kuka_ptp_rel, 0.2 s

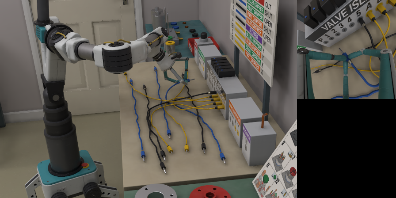R joints 124 76 -119 124 -123 64 44, 586 -337 60, 64 -10 -76, -76 -25 -60, 9, tips 0 -7 162, 11 6 166, -12 4 167. Torso joints 251. Base. Camera -250 -1906 877, 33 83 -45, 91 -40 -6

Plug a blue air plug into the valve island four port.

PTP_REL {A1 -0.53, A2 -3.87, A3 -0.75, A4 -0.69, A5 -3.26, A6 6.37, A7 6.78}
GRIP(0.0)
